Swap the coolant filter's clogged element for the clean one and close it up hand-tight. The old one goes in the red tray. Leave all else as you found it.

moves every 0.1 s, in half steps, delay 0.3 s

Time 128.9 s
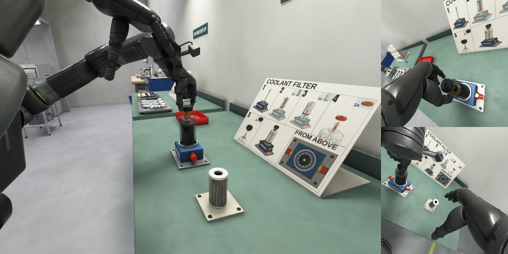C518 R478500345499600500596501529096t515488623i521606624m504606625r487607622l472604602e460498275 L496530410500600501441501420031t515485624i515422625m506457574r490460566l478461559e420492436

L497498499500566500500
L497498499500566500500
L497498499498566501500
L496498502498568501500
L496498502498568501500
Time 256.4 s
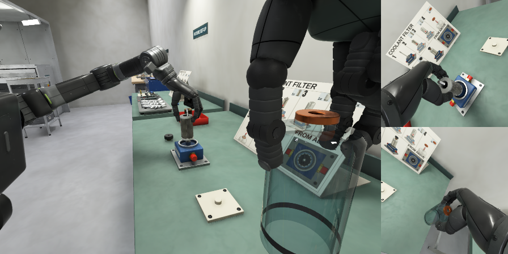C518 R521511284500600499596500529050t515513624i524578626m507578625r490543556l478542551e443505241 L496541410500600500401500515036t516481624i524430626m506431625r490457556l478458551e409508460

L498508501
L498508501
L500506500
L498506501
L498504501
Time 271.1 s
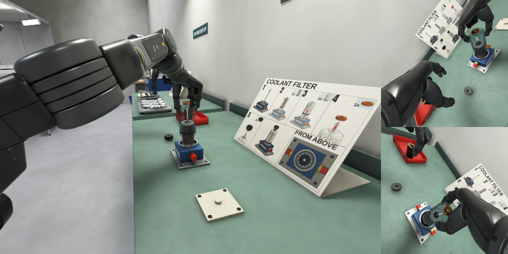C518 R496533410500600501569499573050t515513624i524577626m506578625r490543556l478542550e461502316 L473524457500600500401500515069t515495624i523411625m506411625r490460566l478461560e380510478

R497504495
R498504496
R498502496
R496504497
R496504497
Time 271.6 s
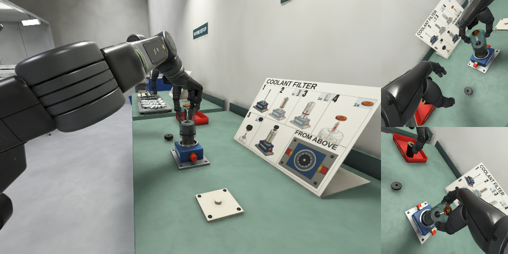C518 R496535410500600501569499573050t515513624i524577626m506578625r490543556l478542550e462503315 L473524457500600500401500515069t515495624i523411625m506411625r490460566l478461560e380510478

R498496496
hold
R496496497
hold
hold
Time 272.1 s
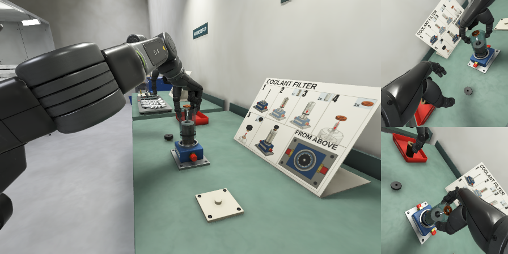C518 R496536410500600501569499573050t515513624i524578626m506578625r490543556l478542550e462503315 L473524458500600500401500515069t515495624i523411625m506411625r490460566l478461560e380510478

hold
hold
R497498499
hold
R499498498
hold
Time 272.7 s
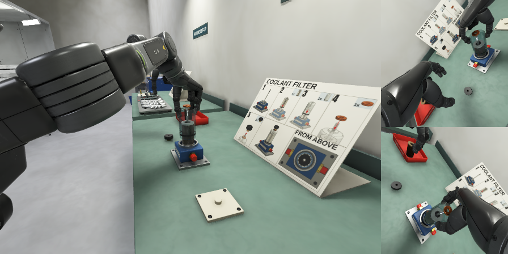C518 R496536410500600501569499573050t515513624i524578626m506578625r490543556l478542550e462503315 L473524457500600500401500515069t515495624i523411625m506411625r490460566l478461560e380510478

R501500497
R499502498
R500502496
R498502496
R500502496
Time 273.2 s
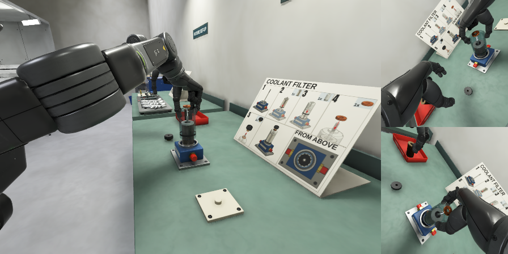C518 R496536410500600501569500573050t515513624i524578626m506578625r490543556l478542550e462503315 L473524457500600500401500515069t515495624i523411625m506411625r490460566l478461560e380510478

R498502496
R498502496
R499502498
R499502498
R499502498
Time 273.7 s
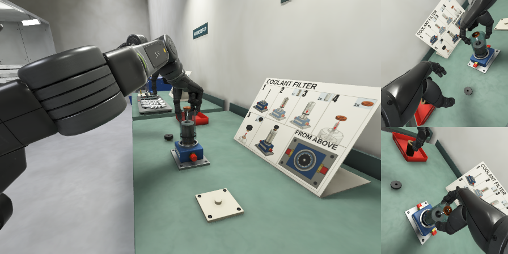C518 R496537410500600501569499573050t515513624i524578626m506578625r490543556l478542550e462504315 L473524457500600500401500515069t515495624i523411625m506411625r490460566l478461560e380510478

R496502497
R496502497
hold
hold
hold
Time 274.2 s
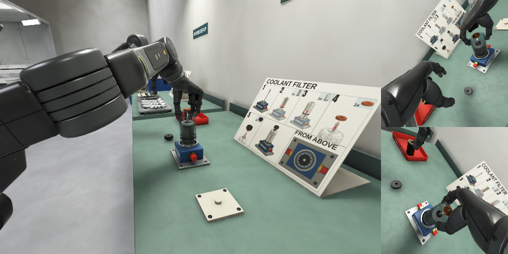C518 R496539410500600501569499573050t515513624i524578626m506578625r490543556l478542550e462505315 L473524457500600500401500515069t515495624i523411625m506411625r490460566l478461560e380510478

hold
R498500496
R498502496
R498504496
R498504496
R498504496
R496504497
R497502499
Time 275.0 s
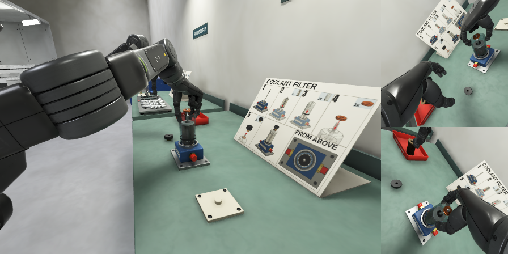C518 R496540410500600501569499573050t515513624i524578626m506578625r490543556l478542550e462505315 L473524457500600500401500515069t515495624i523411625m506411625r490460566l478461560e380510478

R499502498
R498502496
R500502496t503531494
R498502496
R498502496
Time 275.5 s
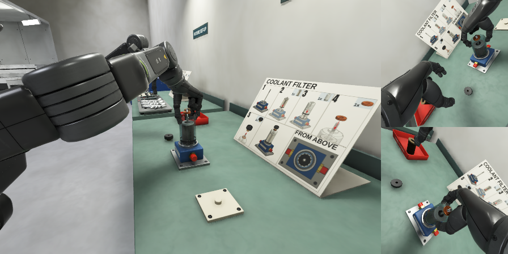C518 R496541410500600501569499573050t515513624i524578626m506578625r490543556l478542550e463506315 L473524457500600500401500515069t515495624i523411625m506411625r490460566l478461560e380510478

R498502496
R498502496
R499502498
R499504498
hold
